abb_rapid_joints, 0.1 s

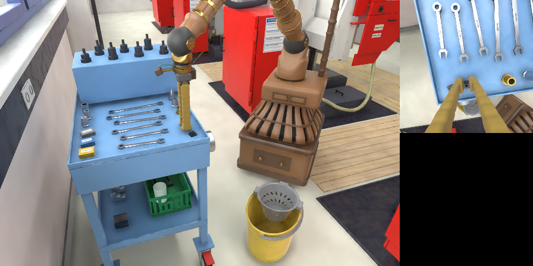R joints 12 45 75 0 59 -146, 1053 -212 832, 1 0 -100, -73 -69 0, 17. Camera 1896 301 1393, -75 -40 -53, -46 89 -2
MoveAbsJ [12.0,44.9,74.9,0.4,58.7,-145.5], vmax, fine, tool0;
g_MoveTo 17.1;

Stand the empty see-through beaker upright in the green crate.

MoveAbsJ [12.0,45.0,74.9,0.4,58.9,-148.9], vmax, fine, tool0;
g_MoveTo 17.0;
